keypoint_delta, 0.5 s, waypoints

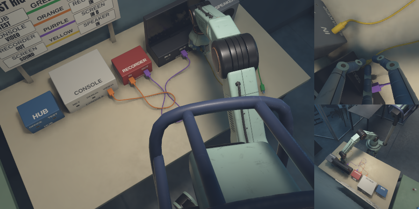R 162 1070 776, 11 98 14, -47 17 -86, 14, tips 0 -11 146, 20 12 151, -8 8 146. Base. Camera 1113, -2 90 43, 100 2 0

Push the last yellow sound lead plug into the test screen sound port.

R501499497506498514493503490t500488500i499500495m488503500 B500500500
